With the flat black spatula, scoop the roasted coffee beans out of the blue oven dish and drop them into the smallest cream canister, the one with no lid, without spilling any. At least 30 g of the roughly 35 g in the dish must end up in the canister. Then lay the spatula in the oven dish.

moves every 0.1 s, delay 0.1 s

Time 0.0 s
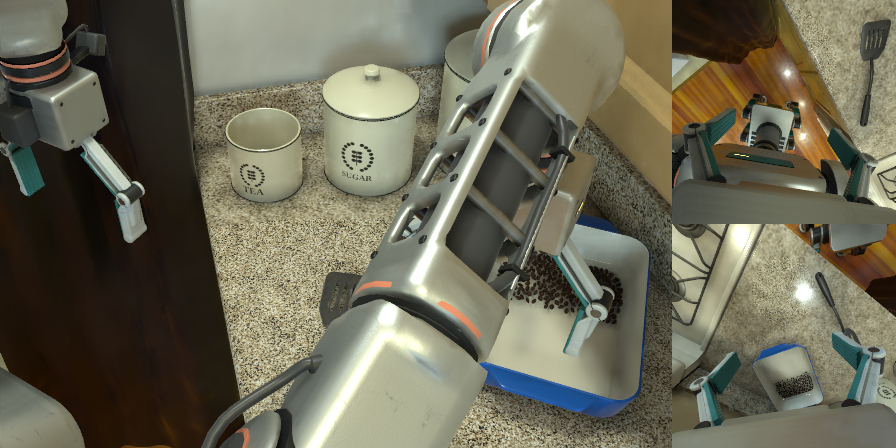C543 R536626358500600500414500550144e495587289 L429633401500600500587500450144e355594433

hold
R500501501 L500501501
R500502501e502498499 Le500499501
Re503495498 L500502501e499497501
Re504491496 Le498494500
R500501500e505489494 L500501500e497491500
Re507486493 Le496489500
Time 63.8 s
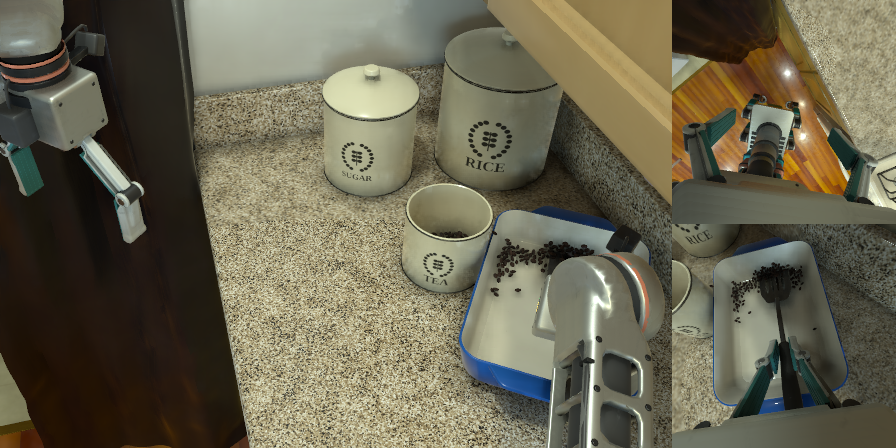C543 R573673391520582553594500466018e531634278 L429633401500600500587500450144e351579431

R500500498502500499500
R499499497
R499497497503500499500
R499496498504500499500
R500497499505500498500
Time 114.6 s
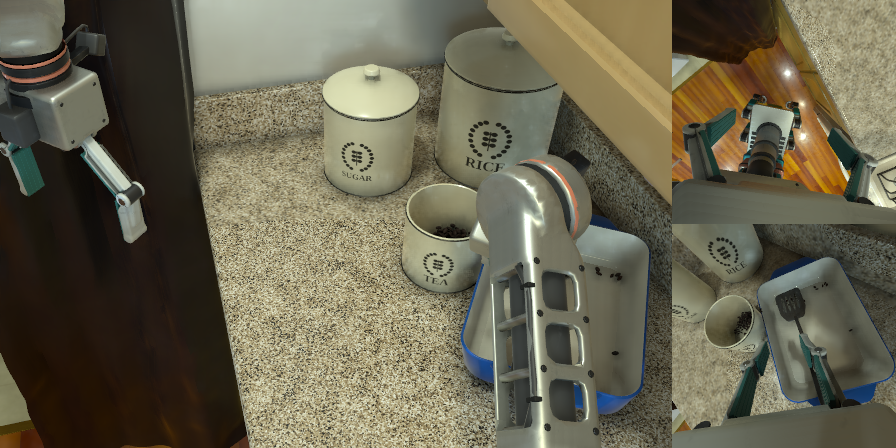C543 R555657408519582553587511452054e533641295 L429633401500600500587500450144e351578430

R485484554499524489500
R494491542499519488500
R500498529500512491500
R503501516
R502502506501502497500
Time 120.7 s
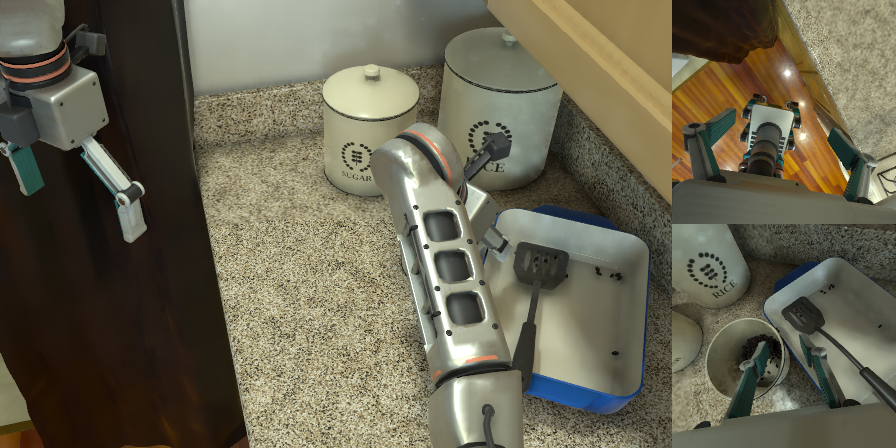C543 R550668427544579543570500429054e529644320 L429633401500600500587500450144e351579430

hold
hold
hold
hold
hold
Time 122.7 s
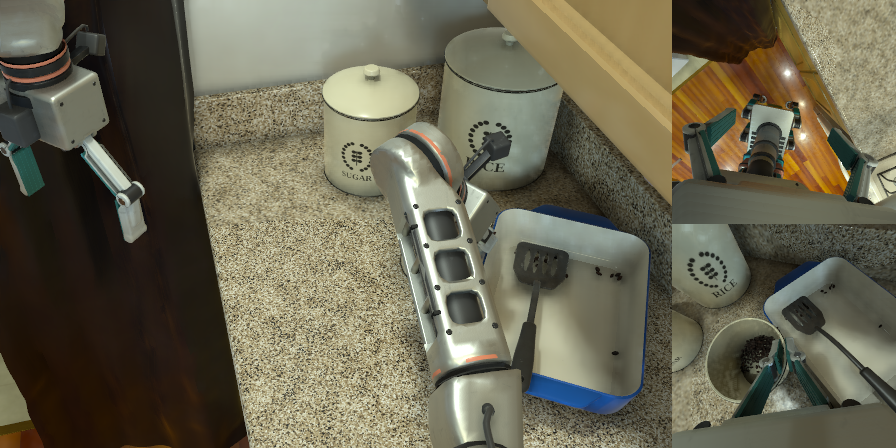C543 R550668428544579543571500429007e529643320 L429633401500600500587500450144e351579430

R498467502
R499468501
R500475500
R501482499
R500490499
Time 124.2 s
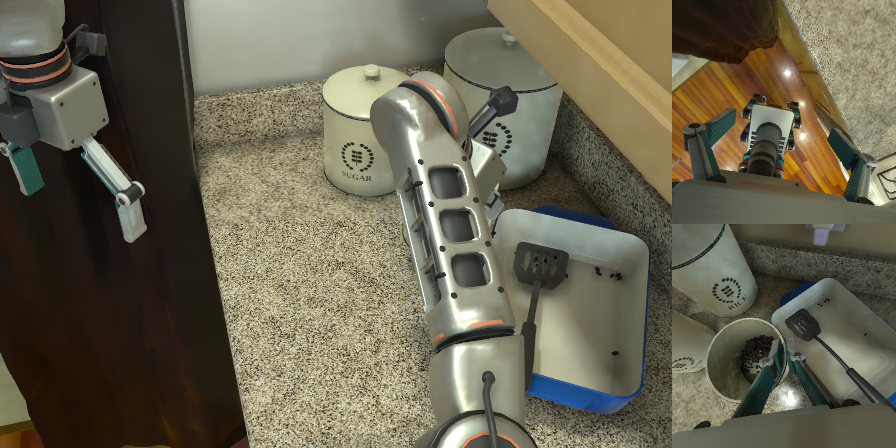C543 R550653428544579543570499429007e528637323 L429633401500600500587500450144e351579430

hold
hold
hold
hold
hold
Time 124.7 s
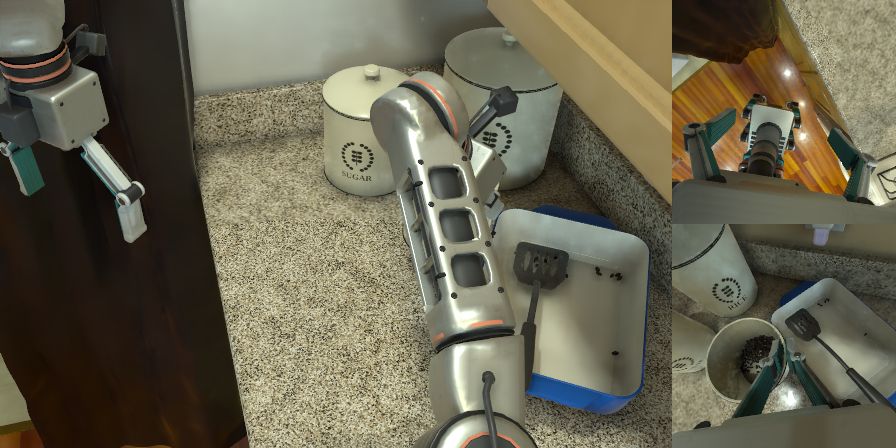C543 R550653428544579543570499429007e528637323 L429633401500600500587500450144e351579430

hold
hold
hold
hold
hold
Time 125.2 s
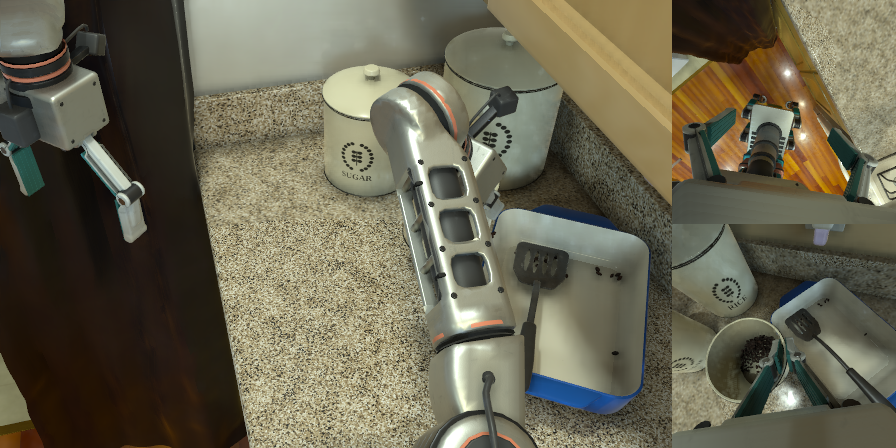C543 R550653428544579543570499429007e528637323 L429633401500600500587500450144e351579430

hold
hold
hold
hold
hold
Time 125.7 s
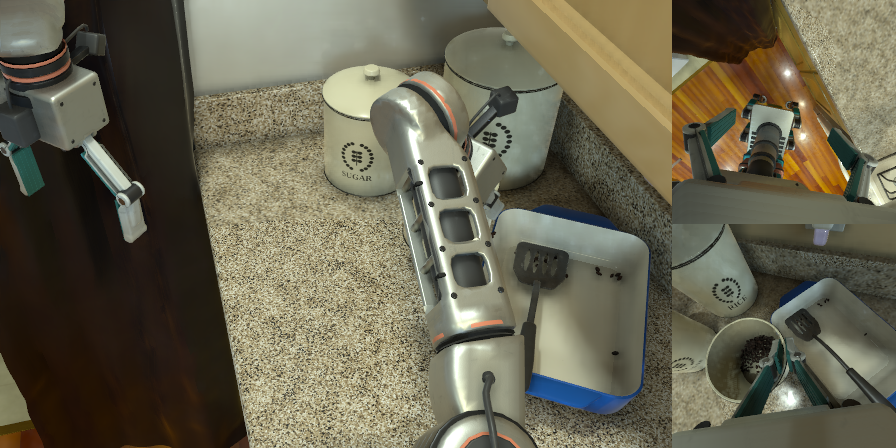C543 R550653428544579543570499429007e528637323 L429633401500600500587500450144e351579430

hold
hold
R500499500
R501498500
R502498500
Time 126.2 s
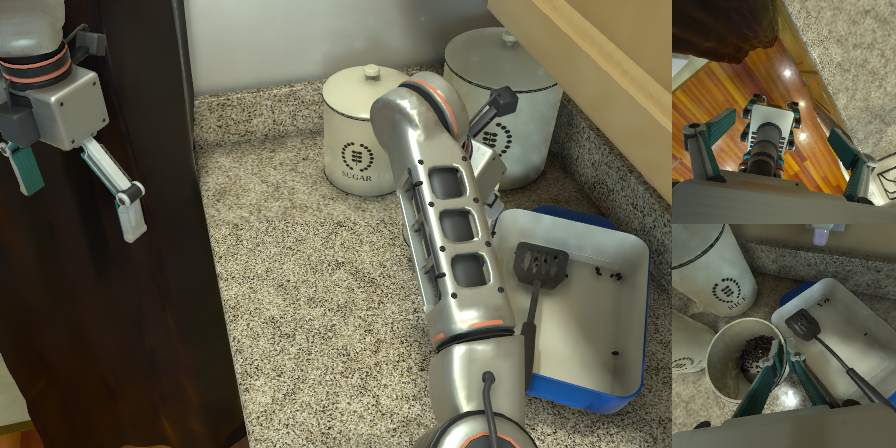C543 R550653428544579543570499429007e528637323 L429633401500600500587500450144e351579430

R504498501
R506498501
R508498501
R509499501
R510500502
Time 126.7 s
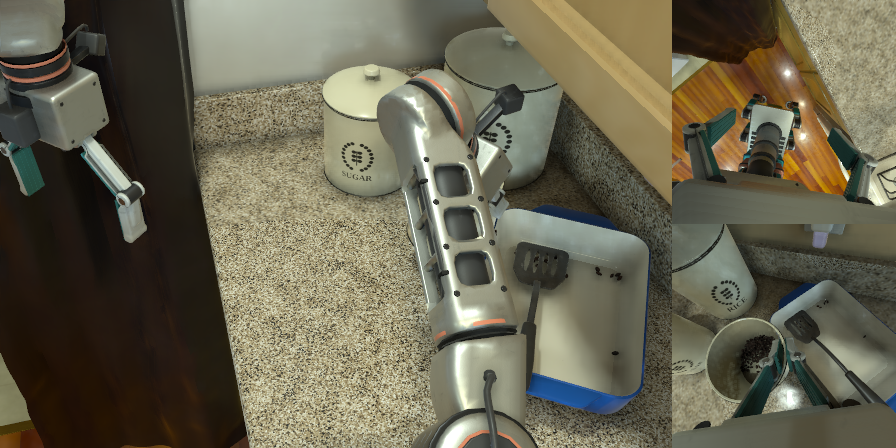C543 R552653428544579543570500429007e528636324 L429633401500600500587500450144e351579430

R508500502501500500500
R506499501
R503495500
R499491500
R486491501
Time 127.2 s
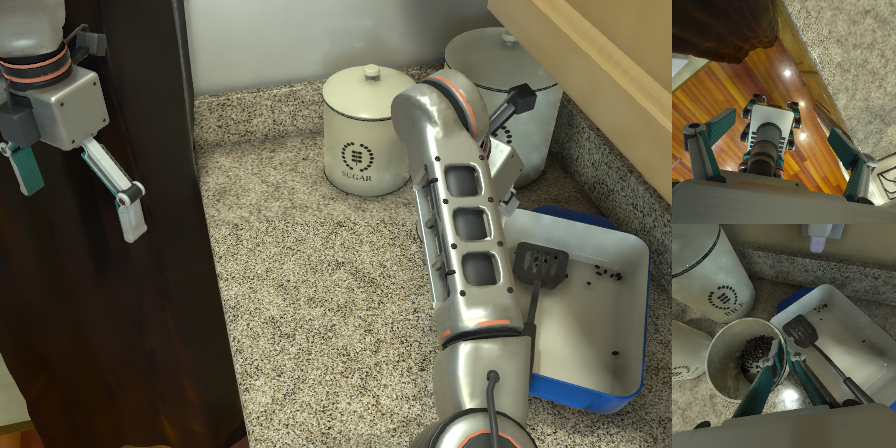C543 R555653429544579543570500429007e528637324 L429633401500600500587500450144e351579430

R471493502
R455496505
R445497507
R438499511
R436502514
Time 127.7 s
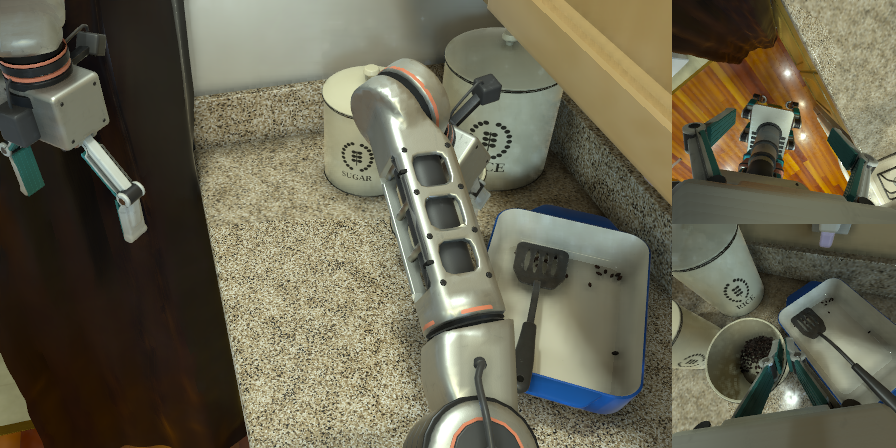C543 R543650430544578544570500429007e527635326 L429633401500600500587500450144e351579430

R436504517
R438506520
R440509524
R441511527
R442511531
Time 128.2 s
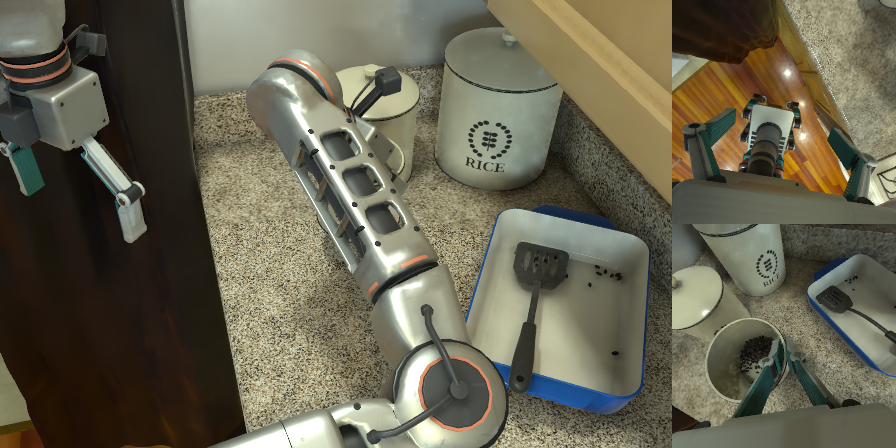C543 R516652437544578543570500429007e522631338 L429633401500600500587500450144e351578430

R444509535
R447508540
R450508544
R455507548
R462506552501499501500
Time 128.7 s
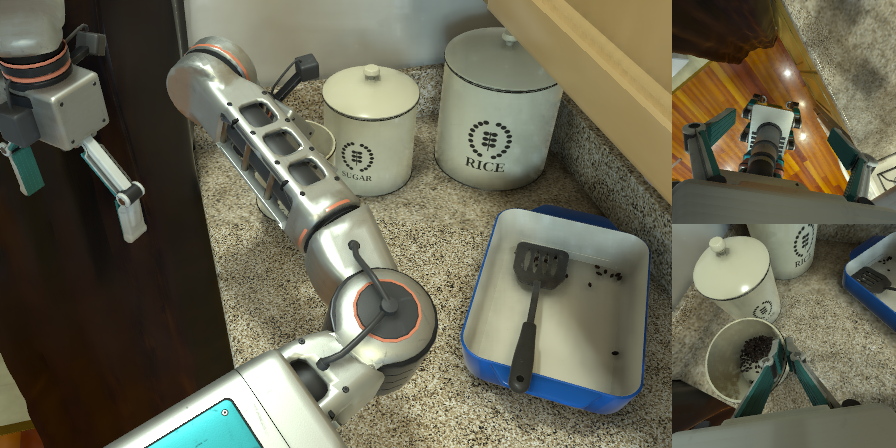C543 R493656453544579543570499429007e508629357 L429633401500600500587500450144e351578430

R472505555
R482507554
R492515542
R499523527
R502524513
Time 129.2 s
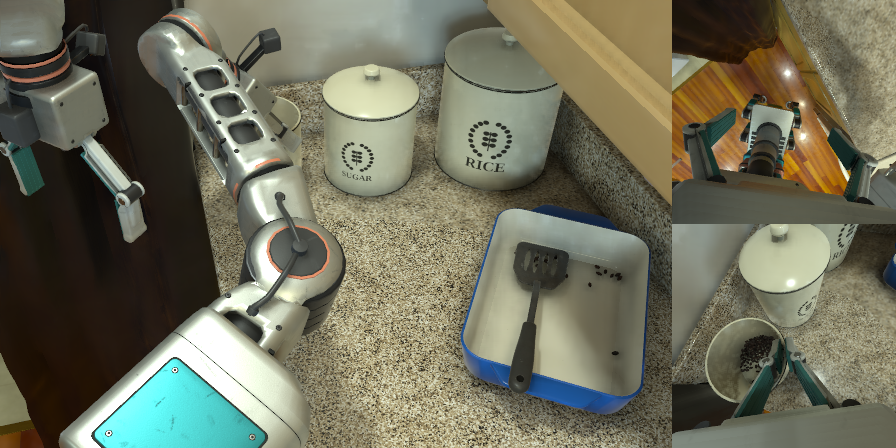C543 R481660475543580542570500429007e488630373 L429633401500600500587500450144e351578430

R503521505
R502514501
R501509500
hold
hold
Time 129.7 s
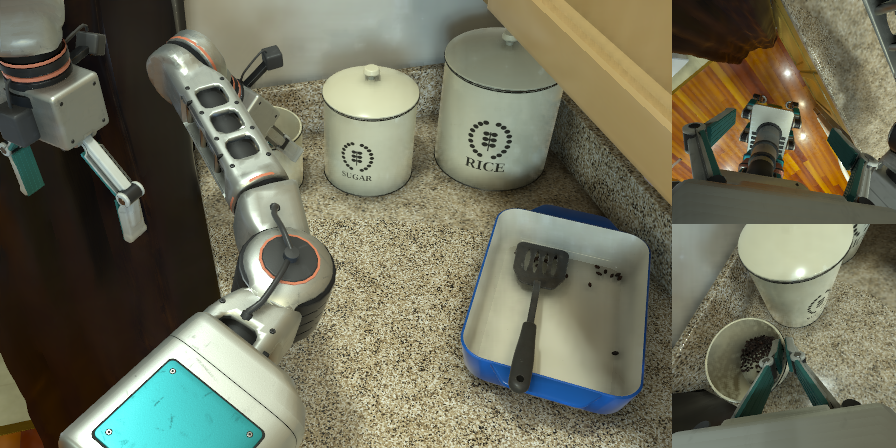C543 R482668478543579544571500429007e487635374 L429633401500600500587500450144e351578430

hold
hold
R500501500500500500540
R500501500500500500540
R500501500500500500540
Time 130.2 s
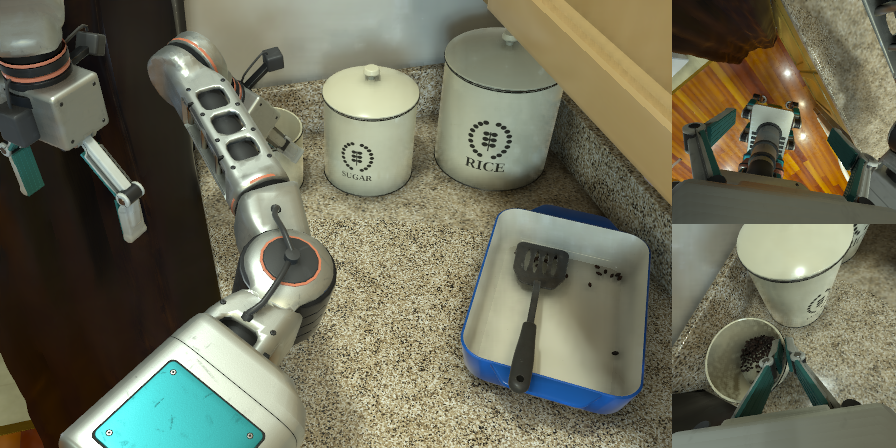C543 R482668478543579544571500429007e487635374 L429633401500600500587500450144e351579431

R500501500500500500540
R500500500500500500531
hold
hold
hold
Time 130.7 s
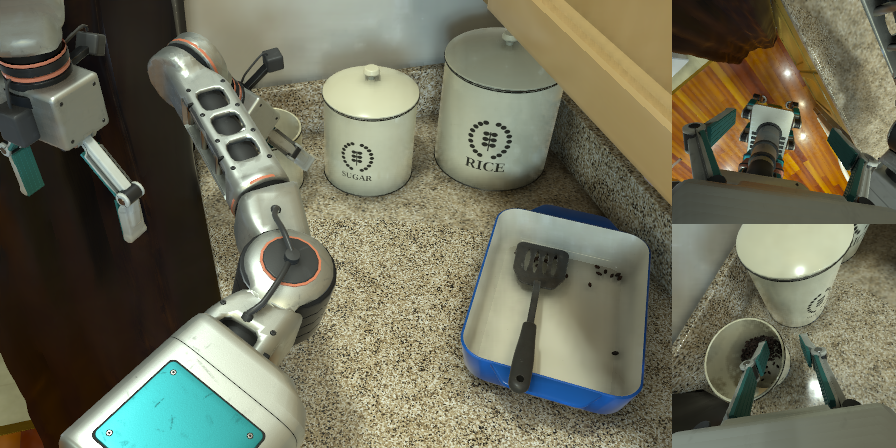C543 R482669478543579544571500429054e487635374 L429633401500600500587500450144e351579430

hold
R500495500
R501488500
R501475499
R500463498
R499456495
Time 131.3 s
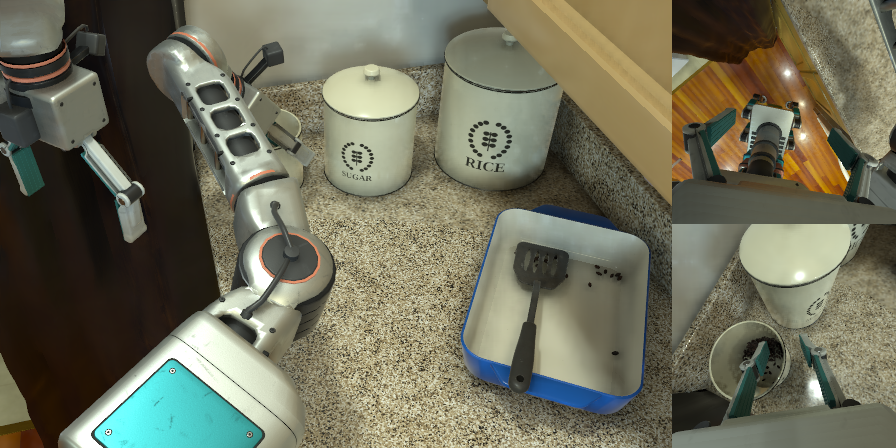C543 R482665478543579544571500429054e487633374 L429633401500600500587500450144e351579430

R500456491
R501466479e513480490
R502479466
R503489457
R503497453
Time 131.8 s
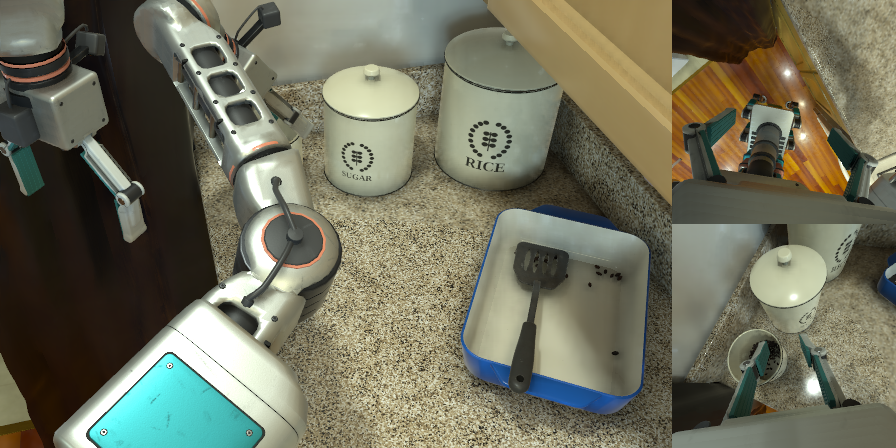C543 R482649472543579544571501429054e490624371 L429633401500600500587500450144e351578430

R503500460499501500500
R502501470
R501500482
hold
hold
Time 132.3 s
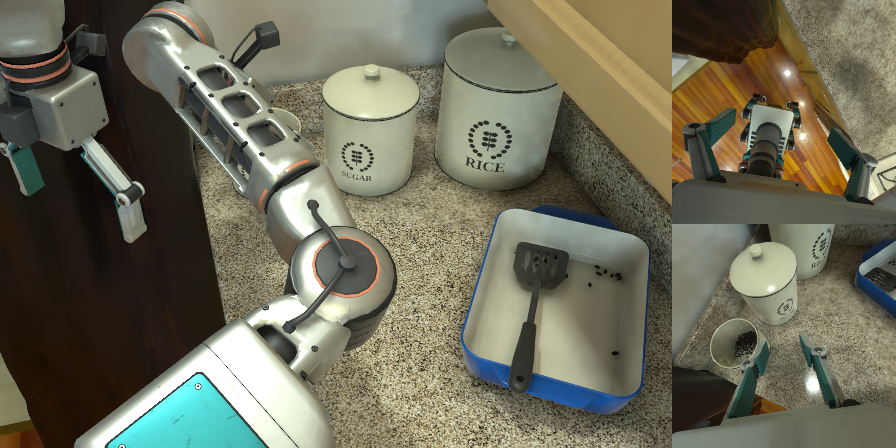C543 R483648457544578544571501429054e501623363 L429633401500600500587500450144e351578431

hold
hold
hold
hold
hold
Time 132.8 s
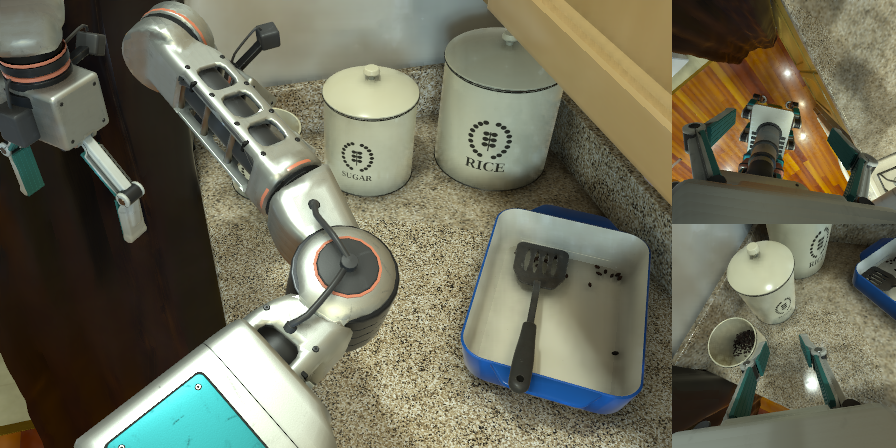C543 R483648456544579543570500429054e501623362 L429633401500600500587500450144e351578430

hold
R500500500
hold
hold
hold
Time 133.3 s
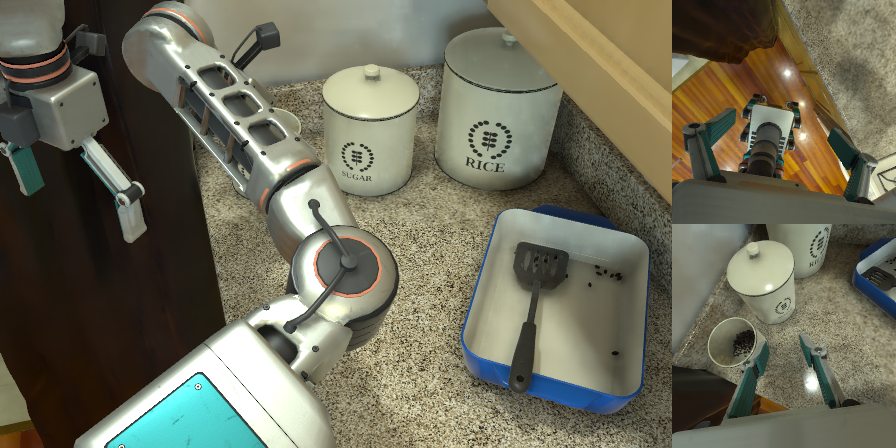C543 R483648456544579543570500429054e501623363 L429633401500600500587500450144e351578430

done
